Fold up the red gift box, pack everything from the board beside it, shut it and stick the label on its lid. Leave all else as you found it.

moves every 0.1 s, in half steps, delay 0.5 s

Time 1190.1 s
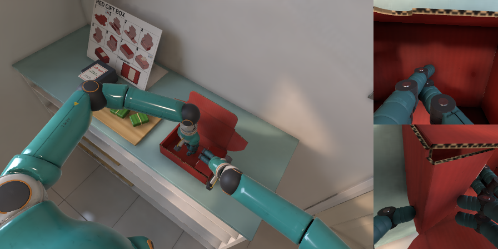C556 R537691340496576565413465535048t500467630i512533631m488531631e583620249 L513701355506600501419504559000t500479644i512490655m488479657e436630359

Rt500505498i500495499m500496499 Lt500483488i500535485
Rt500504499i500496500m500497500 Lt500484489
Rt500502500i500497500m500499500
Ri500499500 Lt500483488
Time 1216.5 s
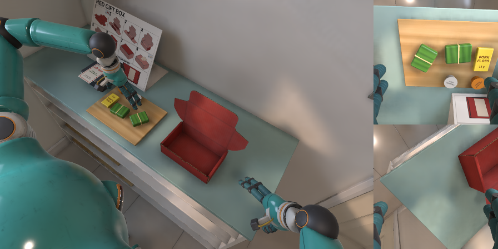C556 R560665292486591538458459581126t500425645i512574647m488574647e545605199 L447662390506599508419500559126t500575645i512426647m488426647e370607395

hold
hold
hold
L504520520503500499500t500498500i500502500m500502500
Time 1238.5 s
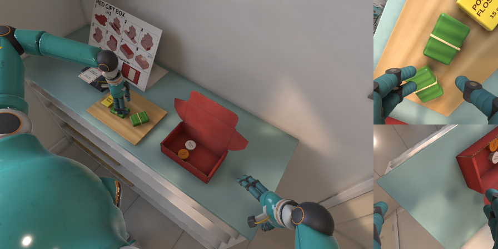C556 R559666293486591539459459581126t500425645i512574647m488574647e543605200 L446686396510599501508498600051t500535645i512466647m488467646e365616398

hold
hold
hold
L502530501t500508500i500492500m500491500
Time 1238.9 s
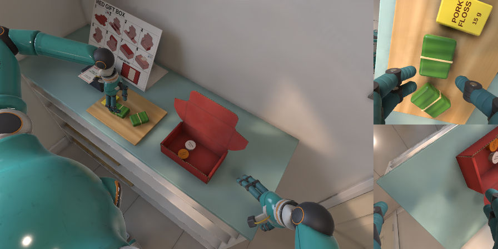C556 R559666293486591539459459581126t500425645i512574647m488574647e543605200 L438688400506600498538499592051t500535645i512466647m488467646e361615396

L503558499t500511500i500489500m500489500
L503558499t500509500i500491500
L502540501502500501500
L500520500
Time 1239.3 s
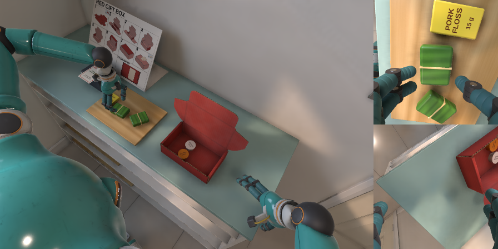C556 R559666293486591539459459581126t500425645i512574647m488574647e543605200 L436688401505600497547500588051t500535645i512466647m488467646e360614396

hold
hold
hold
hold
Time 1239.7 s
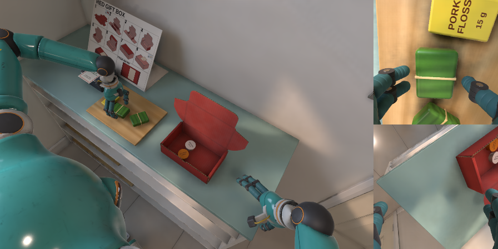C556 R559666293486591539459459581126t500425645i512574647m488574647e543605200 L436698401505600497547500588070t500545645i512457647m488457647e362618397

Lt500496500i500504500m500504500
Lt500488500i500512500m500512500
Lt500488500i500512500m500512500
Lt500496500i500503500m500503500
Lt500486497i500511498m500511498
Lt500474492i500520495m500520495
L500498500t500467488i500526493m500526493
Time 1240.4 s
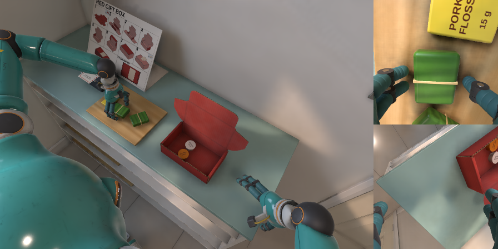C556 R559666293486591539459459581126t500425645i512574647m488574647e543605200 L436700401505600498547500588072t500545645i512456647m488456646e362619397

L500484500t500471490i500523494m500523494
L502466501t500472491
L500444500t500475492i500521495m500521495
L497432501t500476494i500520496m500520496
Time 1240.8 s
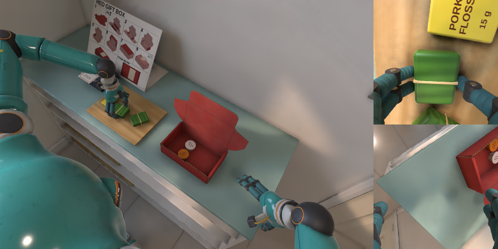C556 R559666293486591539459459581126t500425645i512574647m488574647e543605200 L436700401505600498547500588050t500534645i512466646m488466646e362619397

L499452502t500478494i500519496m500519496
L500484500
Lt500479494i500518496m500517496
Li500517497m500517497
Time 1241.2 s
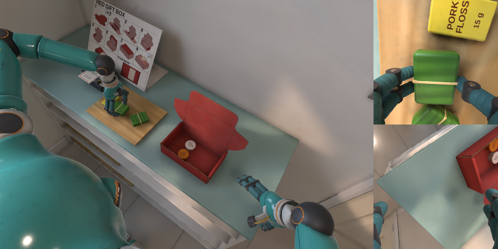C556 R559666293486591539459459581126t500425645i512574647m488574647e543605200 L436696401505600498547499588048t500533645i512467646m488467646e362618397

L503498499500498500500t500480495
L513496494500486500500i500516497m500516497
L525492487500470500500t500481495
L530492485500464500500
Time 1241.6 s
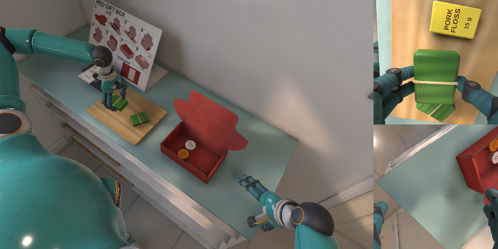C556 R559666293486591539459459581126t500425645i512574647m488574647e543605200 L436687401505600498547500588049t500533645i512467646m488467646e360615396

L530492485500462500500
L530492485500462500500t500482496m500515497e529494509
L530490485500464500500i500515497e527494509
L530490485498464499500
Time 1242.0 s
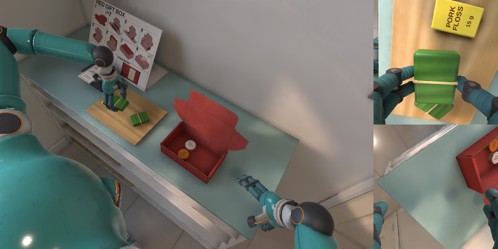C556 R559666293486591539459459581126t500425645i512574647m488574647e543605200 L438686400505600498540500591049t500533645i512467647m488467646e361615396

L530492485498462499500
L530490487500462500500
L530490487500464500500
L530492485500464500500
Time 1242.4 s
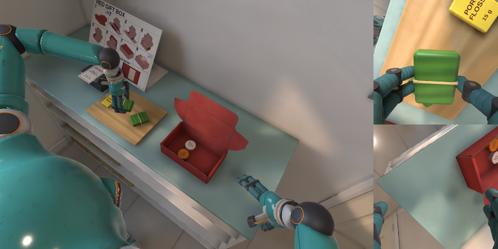C556 R559665293486591539459459581126t500425645i512574647m488574647e543605200 L444685397505600500516500599049t500533645i512467647m488467646e367615398

L530492487500462500500
L530492487500462500500
L528492484500462500500
L529492482500462500500
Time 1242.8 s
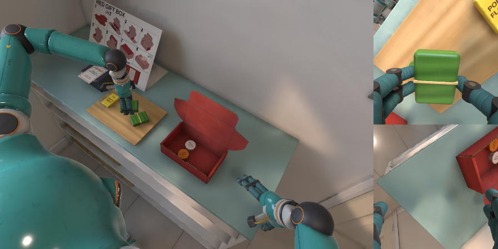C556 R559666293486591539459459581126t500425645i512574647m488574647e543605200 L451683394505600501485500599049t500533645i512467647m488467646e373615400

L533490483500464500500e539494502
L538490479500464500500e544492502
L544490474500464500500
L558494464500464500500
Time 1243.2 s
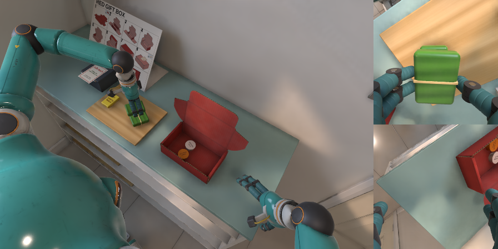C556 R559666293486591539459459581126t500425645i512574647m488574647e543605200 L458681390505600502458500591049t500533645i512467647m488467646e381616402

L574496455500466500500
L584496448501476498500
L588498444501486498500e599500480
L590498443e600496472
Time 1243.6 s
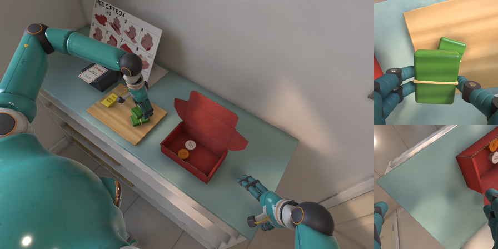C556 R559665293486591539459459581126t500425645i512574647m488574647e543604200 L465679386504600503434500575049t500533645i512467647m488467646e389615402

L590498443
L591498441
L590502437
L590504437
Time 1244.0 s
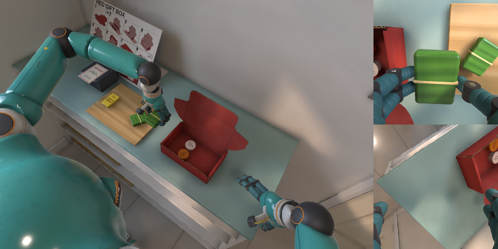C556 R559666293486591538459459582126t500425645i512574647m488574647e543604200 L479678378503600504421500561049t500533645i512467647m488467646e407616401

L589506439
L589510441e581508432
L583520445e574510429
L554554465e547528452
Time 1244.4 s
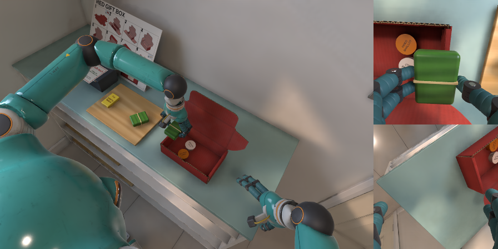C556 R559666293486591538459459582126t500425645i512574647m488574647e543604200 L501678363503600504419500559049t500533645i512467647m488467646e429617393

L522580484e521544480
L503582499e506546496
L498564499e500536500
L498544499e500524500
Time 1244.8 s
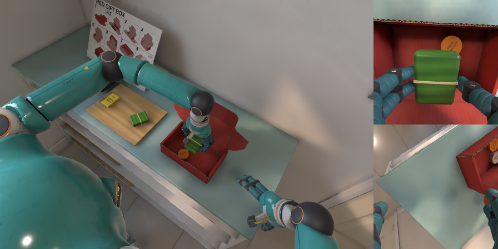C556 R559666293486591538459459582126t500425645i512574647m488574647e543605200 L521680350503600504419500559049t500533645i512467647m488467646e449619379

L498532499
L499514502
hold
L500500500
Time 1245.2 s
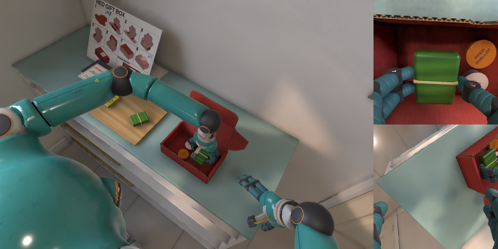C556 R559666293486591539459459581126t500425645i512574647m488574647e543605200 L526694346503600505419500559049t500533645i512467647m488467646e456627372

L500500500
Lt500487497i500511498m500511498
Lt500496499i500504499m500504499
Lt500501500i500499500m500499500
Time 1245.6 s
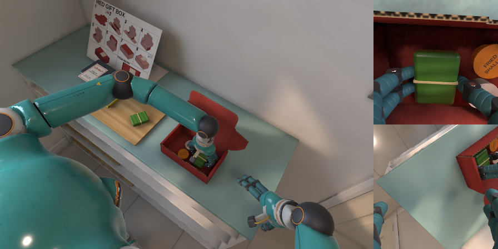C556 R559666293486591539459459581126t500425645i512574647m488574647e543605200 L526701346504600504419500559049t500533645i512467647m488467646e455631372

Lt500502500i500498500m500498500
Lt500503500i500497500m500497500
Lt500503500i500496500m500496500
L500500500t500504500i500496500m500496500
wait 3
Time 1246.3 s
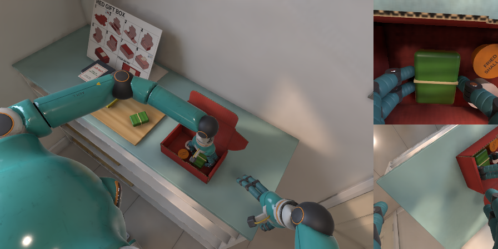C556 R559666293486591539459459581126t500425645i512574647m488574647e543605200 L526701346504600504419500559053t500536645i512465647m488465646e455631372

L500496500
L500478500
L500454500
L500428500
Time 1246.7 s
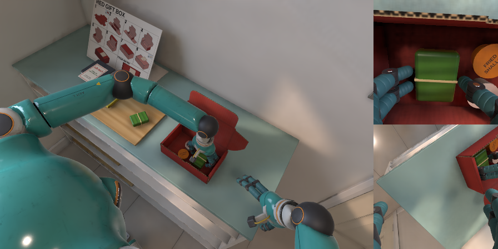C556 R559666293486591539459459581126t500425645i512574647m488574647e543605200 L526701346504600504419500559061t500540645i512461647m488461646e455631372

L497414503
L472422520e474452527
L445444539e450460549
L425472555e433478564
L417492559e421494567
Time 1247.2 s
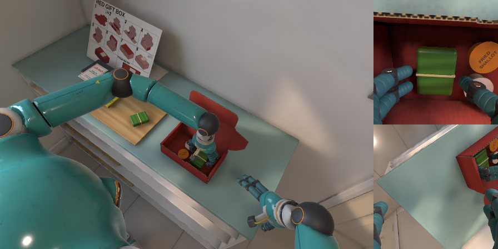C556 R559666293486591539459459581126t500425645i512574647m488574647e543605200 L526696347504600505419500559062t500540645i512461647m488461646e455628373

L411502559e416498563
L411496559499500502500e411492555
L409498561e409494548
L411494559e407492541
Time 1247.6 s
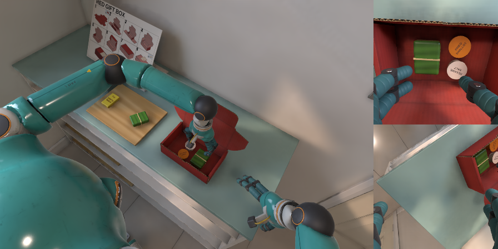C556 R559666293486591539459459581126t500425645i512574647m488574647e543605200 L520680351504600505419500559062t500540645i512461647m488461646e449619379

L414496558e407494533
L416498557e407494526
L416502557e405494520
L414510558
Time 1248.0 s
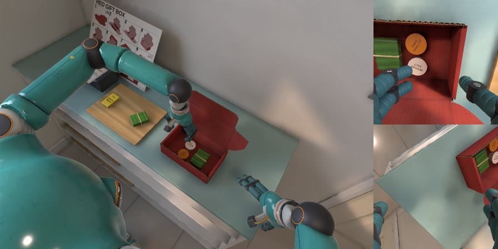C556 R559666293486591539459459581126t500425645i512574647m488574647e543605200 L503679362504600505419501559062t500540645i512461647m488461646e431617393

L413508560
L414514558
L414514558499498502500
L412516557
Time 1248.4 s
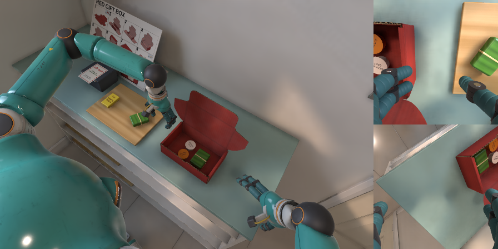C556 R559665293486591539459459581126t500425645i512574647m488574647e543605200 L482678377504600504419501559062t500540645i512461647m488461646e410616400

L413516560
L413516560e415486476
L415516561499498502500
L415518561
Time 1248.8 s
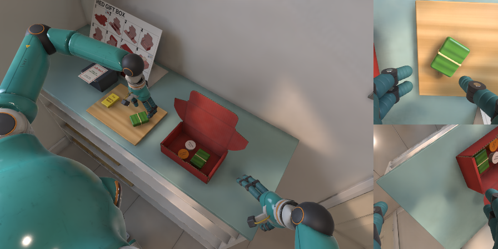C556 R559666293486591539459459581126t500425645i512574647m488574647e543605200 L463680390504600504419501559062t500540645i512461647m488461646e388616402

L413520560
L421516554498498499500
L451510533
L484504511
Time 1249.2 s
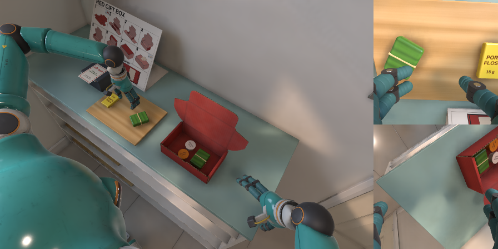C556 R559666293486591539459459581126t500425645i512574647m488574647e543605200 L444684402503600504419500558062t500540645i512461647m488461646e368614399

L500500500501500503500
hold
hold
L499532496500498500500
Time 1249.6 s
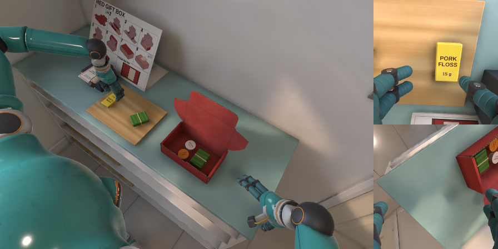C556 R559666293486591539459459581126t500425645i512574647m488574647e543605200 L425688415503600503418501557062t500540645i512461647m488461646e354612392

L497560491
L497558491500498500500
L499538497
L500520500
